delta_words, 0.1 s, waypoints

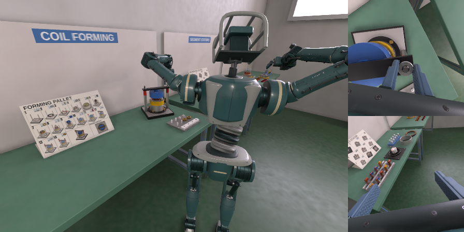R 690 155 1091, 20 47 86, 98 0 -22, 110. L -51 342 1357, -1 98 18, 100 0 8, 28. Base. Camera 599, 1 43 90, 100 -2 0

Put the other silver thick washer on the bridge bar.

R down 1 tipnear 1 tipright 1 L down 16 tipaway 0 close 28 B500500500
